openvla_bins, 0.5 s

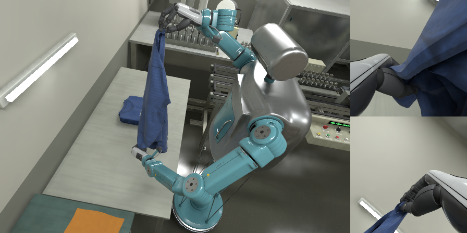R -43 -310 677, -84 39 38, -54 -56 -62, 0, tips 12 37 125, 22 48 125, 5 51 124. L -195 166 1107, 1 -26 96, 98 19 5, 0, tips 16 -37 125, 22 -52 126, 3 -44 124. Base. Camera 1219, 13 -67 -73

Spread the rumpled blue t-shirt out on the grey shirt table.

121 79 170 128 127 120 0 128 128 128 128 128 128 128 128 128 113 138 57 105 108 138 0 128 128 128 128 129 128 128 128 128 128 128 128
